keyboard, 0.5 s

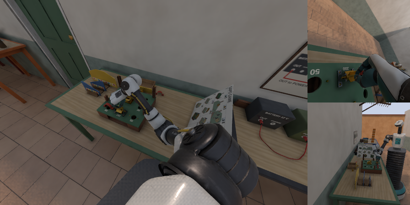R -212 528 431, -16 97 20, -88 -5 -47, 0, tips 16 39 123, 17 51 124, 6 43 72, -10 40 64, -21 39 58. Base. Head -46 46. Camera 665, 3 74 67, 100 -3 0

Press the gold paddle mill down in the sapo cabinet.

> f3 s2 thumb -1 -5 2 index -1 6 2 middle 0 0 3 ring 0 0 2 little 1 0 1
